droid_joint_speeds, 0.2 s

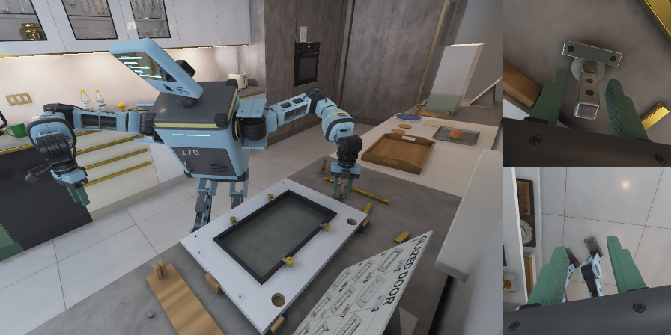R joints 148 57 -116 111 -76 84 -115, 473 -301 164, 0 0 -100, -26 -97 0, 40. L joints 102 137 -97 117 -87 68 -25, 108 632 48, 0 -1 -100, 7 100 -1, 40. Torso joints 381. Base. Camera 978 446 610, -86 -21 -47, -21 98 -5

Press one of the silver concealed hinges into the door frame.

[0.00, 0.00, 0.00, 0.00, 0.00, 0.00, 0.00, 0.63, -0.02, 0.01, 0.00, 0.04, -0.05, -0.02, 0.05, 1.00, 0.000, 0.000, 0.000, 0.00]
